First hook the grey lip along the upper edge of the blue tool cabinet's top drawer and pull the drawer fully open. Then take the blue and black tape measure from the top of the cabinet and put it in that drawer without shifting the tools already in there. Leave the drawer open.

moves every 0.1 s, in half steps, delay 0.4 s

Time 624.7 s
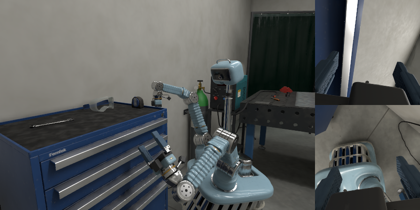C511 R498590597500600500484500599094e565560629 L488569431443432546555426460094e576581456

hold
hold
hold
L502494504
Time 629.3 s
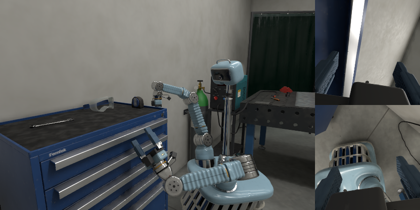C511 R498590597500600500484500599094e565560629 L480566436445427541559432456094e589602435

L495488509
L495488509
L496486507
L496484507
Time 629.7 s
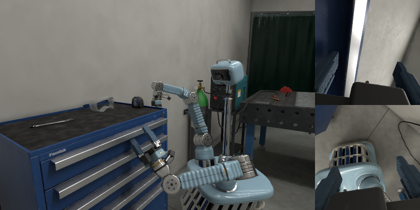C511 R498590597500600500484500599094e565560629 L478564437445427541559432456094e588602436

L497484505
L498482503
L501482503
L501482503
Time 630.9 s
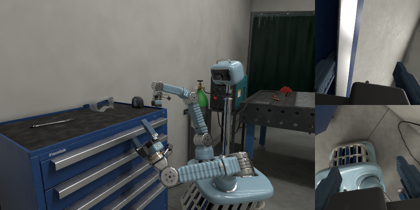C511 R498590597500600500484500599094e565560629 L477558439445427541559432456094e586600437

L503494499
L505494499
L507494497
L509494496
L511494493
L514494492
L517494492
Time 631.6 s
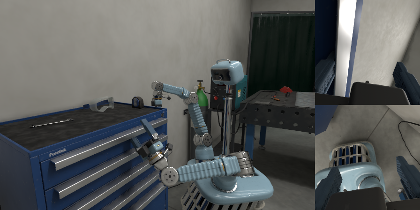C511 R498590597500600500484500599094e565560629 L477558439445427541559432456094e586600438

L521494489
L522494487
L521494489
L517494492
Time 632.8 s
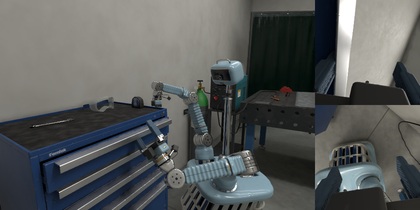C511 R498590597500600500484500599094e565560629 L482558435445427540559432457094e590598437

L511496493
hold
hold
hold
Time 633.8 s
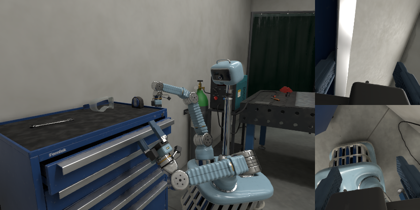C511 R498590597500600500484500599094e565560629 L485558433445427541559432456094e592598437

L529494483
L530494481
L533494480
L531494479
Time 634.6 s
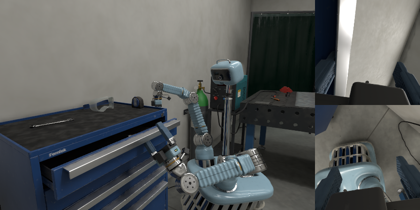C511 R498590597500600500484500599094e565560629 L493558427445427541559432456094e597597437

L532496478
L532496478
L533494480
L531496479
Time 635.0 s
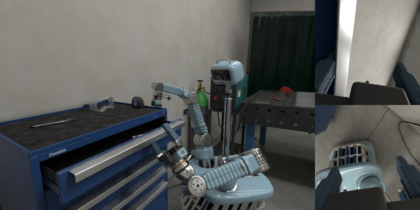C511 R498590597500600500484500599094e565560629 L499558423445427541559432456094e601596437

L531496479
L531496479
L531498479
L533496480
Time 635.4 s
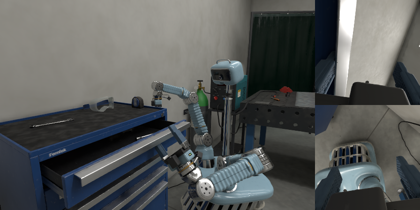C511 R498590597500600500484500599094e565560629 L504558418445427540559432456094e604596437

L534496479
L534494479
L532492478
L531492479
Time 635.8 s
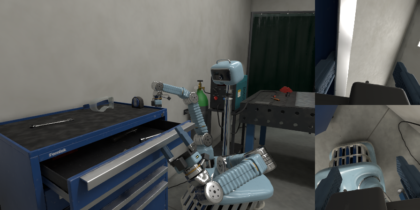C511 R498590597500600500484500599094e565560629 L510558414445427540559432456094e607596438

L531492479
L533492480
L529492483
L526492485
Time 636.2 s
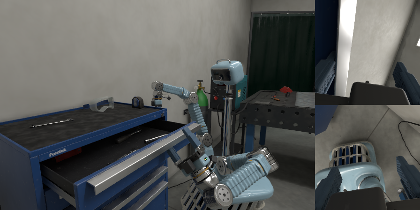C511 R498590597500600500484500599094e565560629 L515558410445427541558432456094e609596438

L523492486
L519492488
L514492492
hold
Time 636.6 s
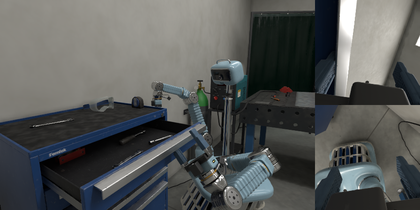C511 R498590597500600500484500599094e565560629 L521558406445427541558431457094e611597438

hold
hold
L503492499
L507492497
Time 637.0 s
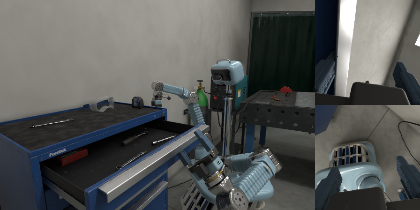C511 R498590597500600500484500599094e565560629 L524558404445427541558431457094e612597437

L510492495
L514492492
L514492492
L514492492
L511492493
L511492493
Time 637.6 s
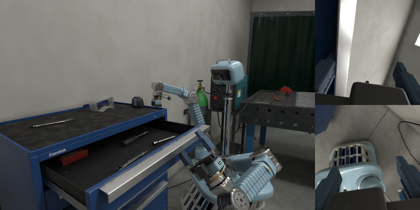C511 R498590597500600500484500599094e565560629 L524558403445427541558431457094e613597437

L511492493
L511492493
L511494493
L511494493
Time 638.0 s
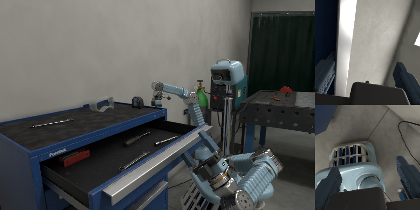C511 R498590597500600500484500599094e565560629 L527558402445427541558431457094e613598437

L514494492
L514494492
L514494492
L511494493
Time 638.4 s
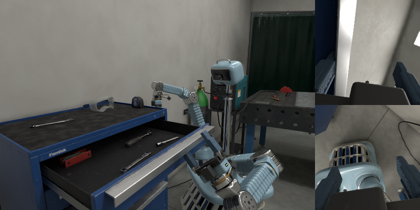C511 R498590597500600500484500599094e565560629 L528558400445427541558431457094e614598437

L511494493
L511494493
L513494494
L514492492
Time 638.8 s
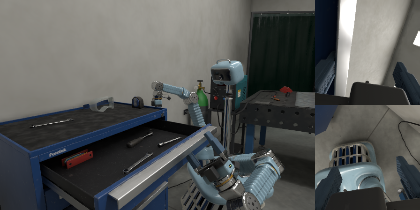C511 R498590597500600500484500599094e565560629 L530558399445427541558432456094e614599437

L514492492
L514492492
L511492493
L511492493
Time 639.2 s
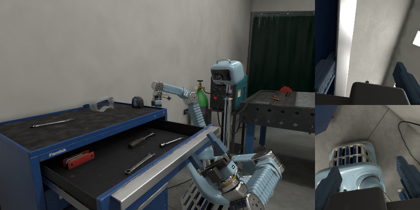C511 R498590597500600500484500599094e565560629 L532558397445427541558432456094e615599436

L513492494
L514492492
L514492492
L513492494
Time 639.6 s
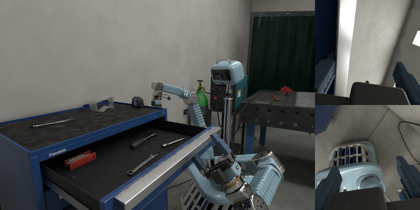C511 R498590597500600500484500599094e565560629 L534558396445427541558431457094e615600436

L513492494
L513492494
L513494494
L513494494
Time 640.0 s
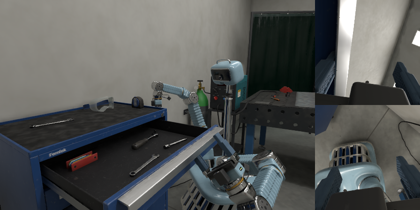C511 R498590597500600500484500599094e565560629 L537558394445427541558431457094e616600436

L512494496
L512494496
L512494496
L513494494
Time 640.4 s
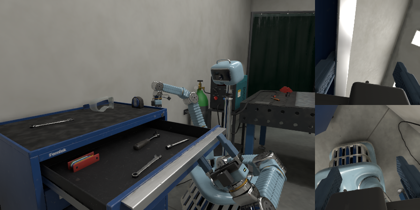C511 R498590597500600500484500599094e565560629 L539558393445427541559432457094e616601436

L513494494
L513494494
L513494494
L513494494
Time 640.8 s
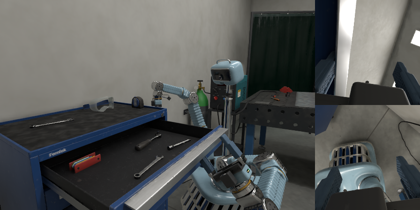C511 R498590597500600500484500599094e565560629 L540558391445427540559432457094e616602435

L513494494
L513494494
L513494494
L513492494
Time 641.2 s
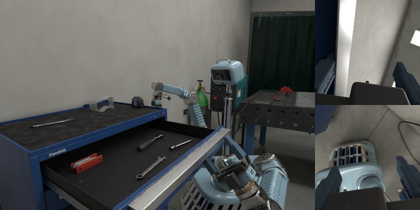C511 R498590597500600500484500599094e565560629 L542558390445427541559432457094e616602435

L513492494
L513492494
L513492494
L513492494
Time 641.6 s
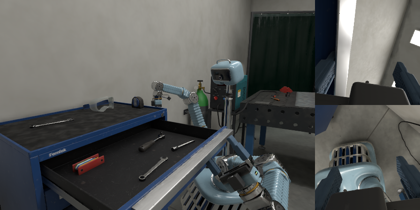C511 R498590597500600500484500599094e565560629 L545558388445427541559432457094e616603435

L513492494
L512492496
L512494496
L513492494
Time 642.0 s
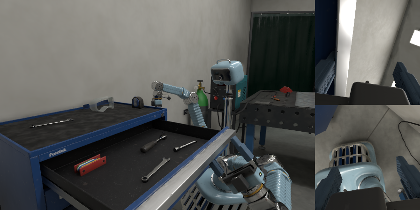C511 R498590597500600500484500599094e565560629 L547558387445427541559431457094e616604434

L513492494
L513494494
L513494494
L511494493
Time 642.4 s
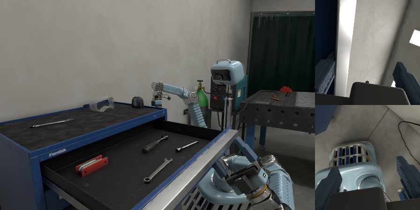C511 R498590597500600500484500599094e565560629 L549558386445427541559431457094e616605434

L511494493
L511494493
L513494494
L513492494
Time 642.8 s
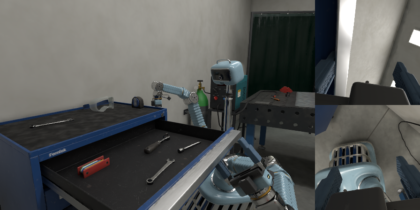C511 R498590597500600500484500599094e565560629 L551558384445427541559432457094e616606433

L518492490
L502494501
hold
hold
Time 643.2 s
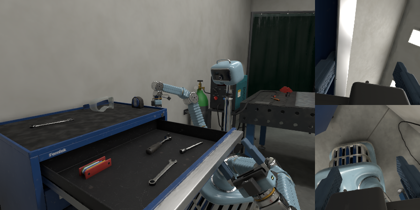C511 R498590597500600500484500599094e565560629 L552558383445427541558431456094e616607433

hold
L503494502
hold
L504492500
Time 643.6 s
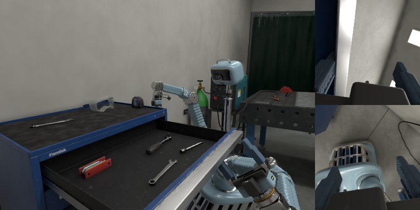C511 R498589597500600500484500599094e565560629 L552558383445427540559432456094e616607433

L505492499
L507492497
L509494496
L510494495
L513494494
L514494492
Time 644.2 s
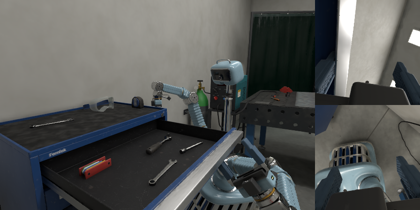C511 R498590597500600500484500599094e565560629 L552558383445427541559432457094e616607433

L515494491
L502494501
hold
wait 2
L504494500
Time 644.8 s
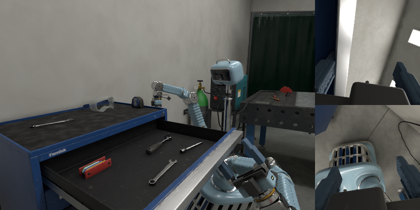C511 R497590597500600500484500599094e565560629 L552558383445427541558432456094e616607433

hold
L503496499
L502500501
L502506501
L502516501
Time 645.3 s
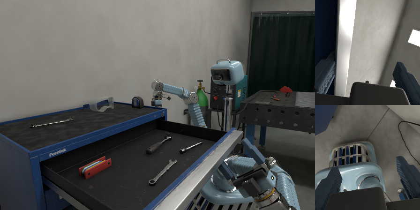C511 R498590597500600500484500599094e565560629 L552558383445427540559432456094e616607433

L503520499
L510520499
L519518495
L530514493
L540506492
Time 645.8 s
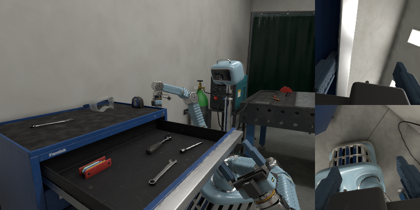C511 R498590597500600500484500599094e565560629 L552560383445427540559432456094e616607433

L550494498
L549488500499500497500
L541484502497498493500
L532482501493496489500
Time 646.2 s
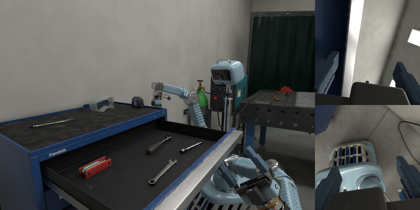C511 R498590597500600500484500599094e565560629 L555564381445427540559432456094e618609432

L528478503491496488500
L526476507491496485500
L523474512491496485500
L521470515491496485500
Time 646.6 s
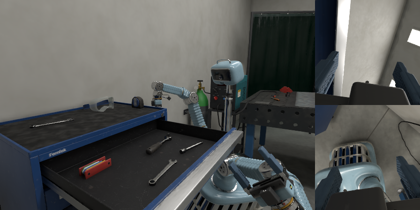C511 R498590597500600500484500599094e565560629 L563563380444427540558431456094e622609433

L516468519491496485500
L513468522491496485500
L509468524492496486500
L505466526492496486500
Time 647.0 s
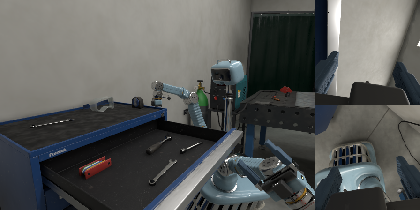C511 R498590597500600500484500599094e565560629 L569560381436437543552423463094e622607434

L504462528491494485500
L501460529491494485500
L499460532491496485500
L495462535492496486500
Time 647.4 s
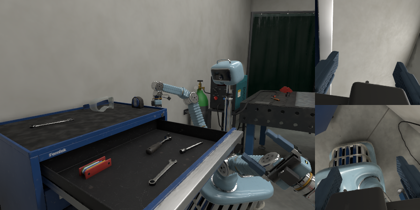C511 R498590597500600500484500599094e565560629 L571554384429446544544416469094e623602436

L496462537491496485500
L492462540491496485500
L492462540491496485500
L488462542492496486500
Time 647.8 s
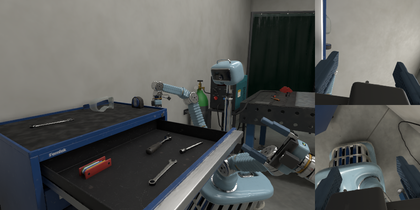C511 R498590597500600500484500599094e565560629 L571548389423455545537411475094e623596440

L486464543492496486500
L481466542491496485500
L479466541491496485500
L478468540491496485500
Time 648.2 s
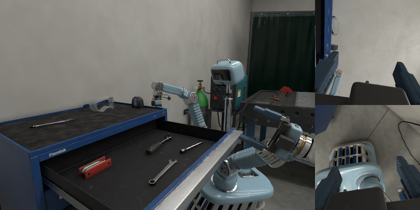C511 R498590597500600500484500599094e565560629 L570541396417467545528406482094e623589445

L479472539491494485500
L477476538491494485500
L473478537491496485500
L469480535492496486500
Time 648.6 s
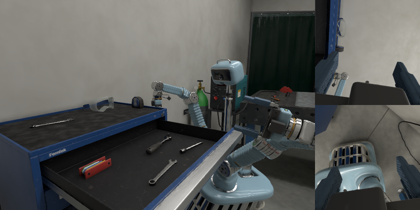C511 R498590597500600500484500599094e565560629 L566535404413478544518402488094e621583450

L472482530494496487500
L478484524495496490500
L484488518495498492500
L489492514
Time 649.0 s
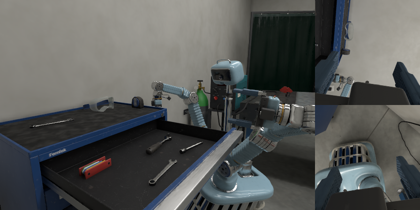C511 R498590597500600500484500599094e565560629 L562531411410490542508400495094e618577455

L496494510499500497500
L500496504
hold
hold
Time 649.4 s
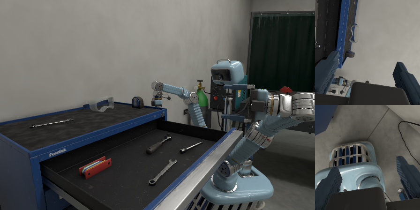C511 R498590597500600500484500599094e565560629 L557528416408498540501400499094e615574458

hold
R501490503e500492500 L503488502e500492500
R502474501e500476500 L503472502e500476500
R502454501e498460499 L502454504e499462497
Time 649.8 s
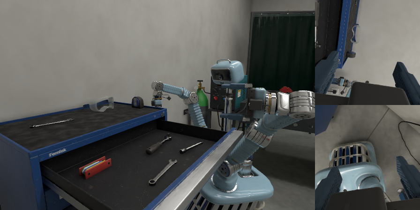C511 R498590597500600500484500599094e565560629 L556528416408500540500400499094e615574458

R502442501e497454498 L501442503e494462487
R501440503e497452498 L502438501e492464483
R501444503e498452499 L502442501e493460489
R501450503e500452500 L502448501e498456496
R502454501e502452501 L501452503e504450505
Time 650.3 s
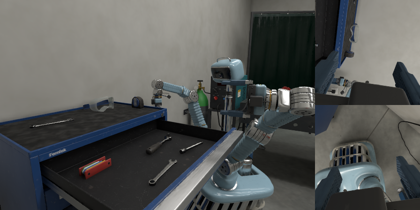C511 R498585597500600500484500599094e565556629 L556524417408500540500400499094e615570458

R502466501e505454503 L501464503e512442519
hold
hold
hold
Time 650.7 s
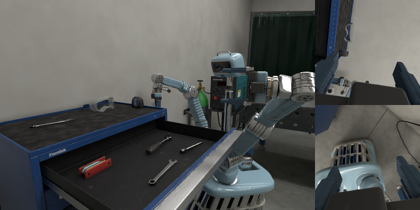C511 R498575597500600500484500599094e564547628 L556513417408500540500400499094e614563456

hold
hold
hold
L501496503498500499500
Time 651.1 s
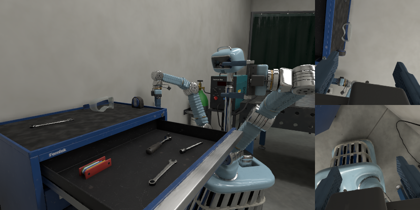C511 R498571597500600500484500599094e565541629 L556509417408500540500400499094e615555459

L492500505496500500500
L480504509494502499500
L465508516492506498500
L450514521487508494500
L437520530483510494500
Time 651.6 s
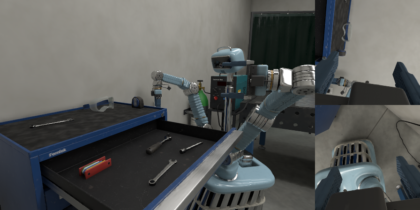C511 R498571597500600500484500599094e565542629 L556509417408500540500400499094e615555458

L427524540478514494500
L418528550475516492500
L415530558469518493500e458486514
L414532572465520493500
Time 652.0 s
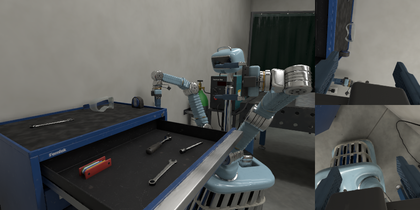C511 R498571597500600500484500599094e565542629 L549512418410504543498400504094e613555458

L413532585459524494500
L419532594454526495500
L427532601452528499500e467478534
L437530607449530499500
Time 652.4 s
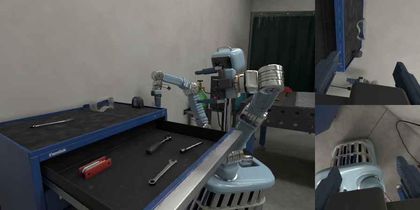C511 R498571597500600500484500599094e565542629 L534518427415515550495402521094e606553460

L447528610447532503500
L458524610445534506500
L469520608444536508500e491478541
L480518605444536508500
